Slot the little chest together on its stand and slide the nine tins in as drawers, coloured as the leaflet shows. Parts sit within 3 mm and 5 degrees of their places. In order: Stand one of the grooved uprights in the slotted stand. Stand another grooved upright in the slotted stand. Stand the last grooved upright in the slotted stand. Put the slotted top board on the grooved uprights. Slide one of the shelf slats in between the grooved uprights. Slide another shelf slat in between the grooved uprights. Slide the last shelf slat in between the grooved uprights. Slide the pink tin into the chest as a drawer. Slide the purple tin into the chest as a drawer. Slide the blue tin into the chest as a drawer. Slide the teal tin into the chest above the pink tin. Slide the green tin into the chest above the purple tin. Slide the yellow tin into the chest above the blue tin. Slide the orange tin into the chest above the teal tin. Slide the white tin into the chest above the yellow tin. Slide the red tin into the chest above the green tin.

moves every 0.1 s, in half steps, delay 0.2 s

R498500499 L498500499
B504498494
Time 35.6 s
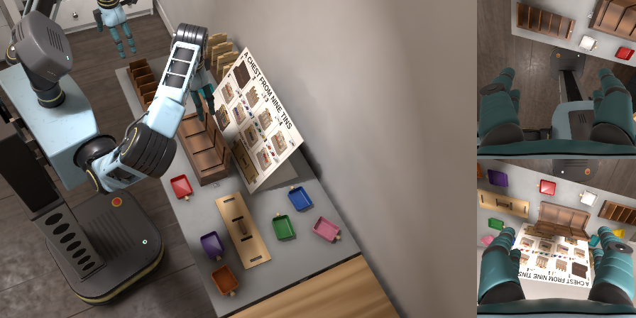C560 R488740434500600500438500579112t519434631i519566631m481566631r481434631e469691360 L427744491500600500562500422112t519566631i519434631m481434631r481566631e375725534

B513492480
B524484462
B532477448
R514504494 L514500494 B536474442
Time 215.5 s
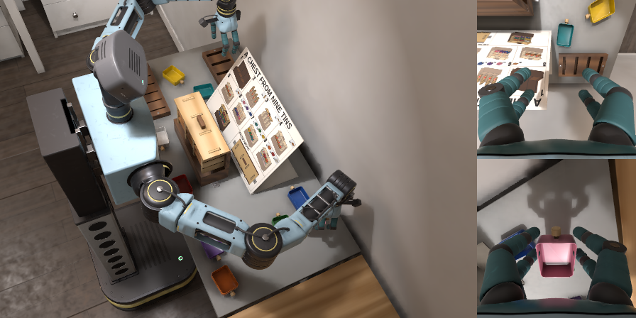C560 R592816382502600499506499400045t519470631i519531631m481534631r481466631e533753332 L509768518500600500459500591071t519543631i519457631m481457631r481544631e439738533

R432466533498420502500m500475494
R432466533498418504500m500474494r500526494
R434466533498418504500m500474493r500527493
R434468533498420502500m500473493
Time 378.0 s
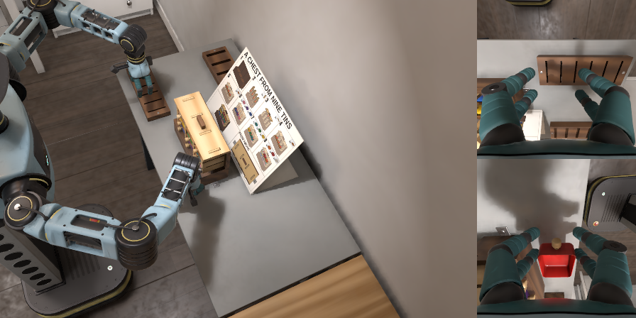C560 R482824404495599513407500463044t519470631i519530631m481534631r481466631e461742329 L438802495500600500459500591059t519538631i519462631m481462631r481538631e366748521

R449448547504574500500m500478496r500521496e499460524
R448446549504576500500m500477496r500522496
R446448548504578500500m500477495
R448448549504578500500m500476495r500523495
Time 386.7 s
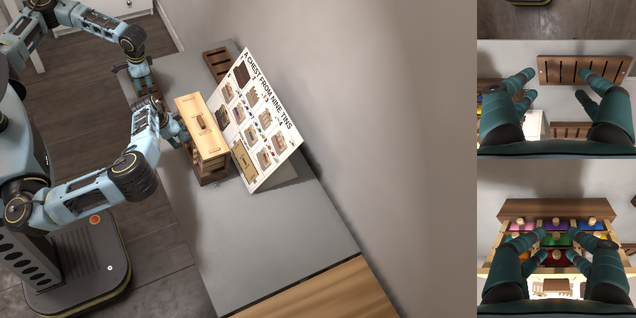C560 R476803443541589519458500591027t519478631i519521631m481522631r481478631e457723362 L438803496500600500459500591059t519538631i519462631m481462631r481538631e366747521

R437478471495500510500t500472500i500529500m500528500r500471500e494480481
R431472468494500513500t500465500i500536500m500535500r500464500e494480479
R435470469492500515500t500474500m500527500e494482479
R450476476494500513500t500485499i500519499m500519499r500481499
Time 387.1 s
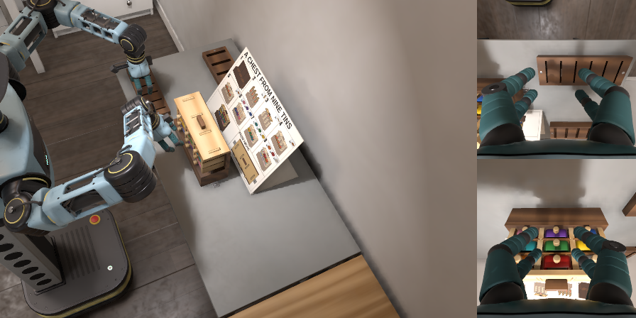C560 R470801440540590518458500591048t519467632i519531632m481531631r481469632e456720360 L438802496500600500459500591059t519538631i519462631m481462631r481538631e366747521

R468484484495500510500t500494499r500491499
R483490492497500506500i500504499
hold
hold
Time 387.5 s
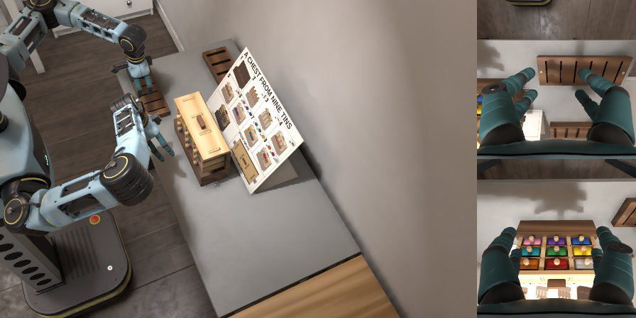C560 R460797435533593515458500591112t519435631i519565632m481565631r481435631e455717357 L438802496500600500459500591059t519538631i519462631m481462631r481538631e366747521

hold
hold
hold
hold
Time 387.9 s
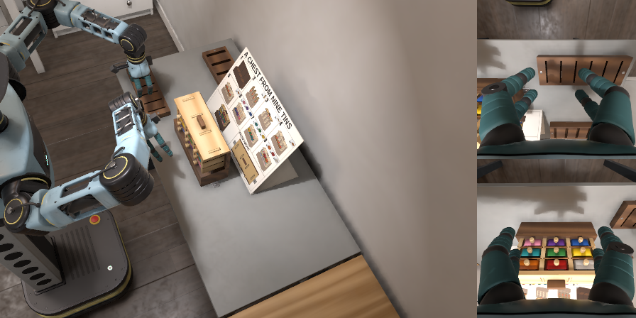C560 R459796435531594514458500591112t519434631i519566631m481566631r481434631e455717357 L438802496500600500459500591059t519538631i519462631m481462631r481538631e366747521

hold
hold
hold
hold
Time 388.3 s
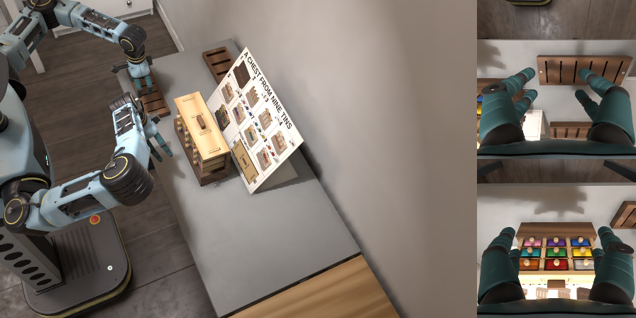C560 R459796435531594514458500591112t519434631i519566631m481566631r481434631e455717357 L438802496500600500459500591059t519538631i519462631m481462631r481538631e366747521

hold
hold
hold
hold
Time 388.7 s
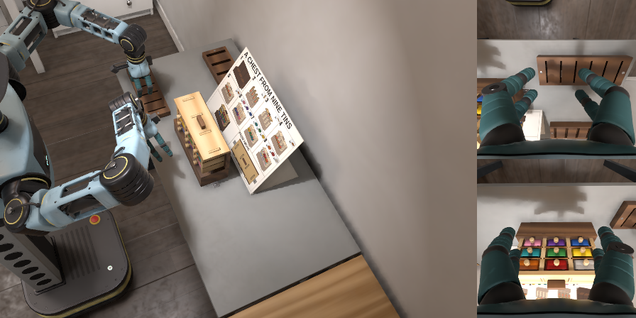C560 R459796435531594514458500591112t519434631i519566631m481566631r481434631e455717357 L438802496500600500459500591059t519538631i519462631m481462631r481538631e366747521

done
